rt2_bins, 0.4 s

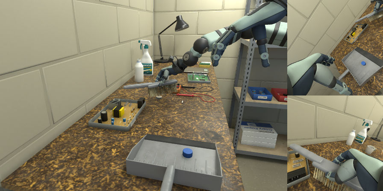R 745 -218 104, 50 32 -80, 58 -82 3, 29, tips 12 17 104, 13 58 105, 3 59 105, -11 56 101. L 470 260 312, 1 0 -100, -100 0 -1, 81, tips 13 10 103, 18 -89 104, 3 -89 105, -11 -90 102. Camera 555 720 394, 26 -90 -35, -96 -27 -2

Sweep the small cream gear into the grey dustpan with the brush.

0 153 82 127 126 127 93 210 127 128 128 128 128 128 128 128 128 128 128 128 128 128 128 128 128 128 0 128 128 128 128 128 128 128 128 128 128 128 128
